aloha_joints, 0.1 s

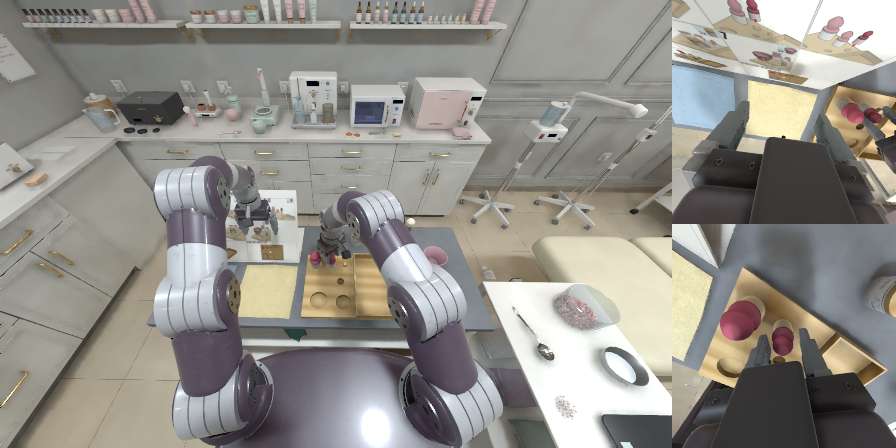R joints -25 48 15 78 0 36 -18, 500 20 85, 5 3 -100, 69 -73 1, 43. L joints 9 40 4 83 0 53 -9, 530 265 203, 0 0 -100, 0 -100 0, 94. Torso joints 789. Base. Head 0 48. Camera 23 2 803, 67 0 -75, 0 -100 0
[0.161, 0.696, 0.070, 1.453, 0.001, 0.923, -0.161, 1.00, -0.441, 0.836, 0.270, 1.357, 0.004, 0.621, -0.321, 0.45, 0.789, 0.000, 0.000, 0.000, 0.002, 0.839]

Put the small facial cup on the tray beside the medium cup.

[0.160, 0.698, 0.069, 1.450, 0.001, 0.924, -0.161, 1.00, -0.416, 0.804, 0.246, 1.335, 0.014, 0.608, -0.240, 0.45, 0.789, 0.000, 0.000, 0.000, 0.001, 0.839]
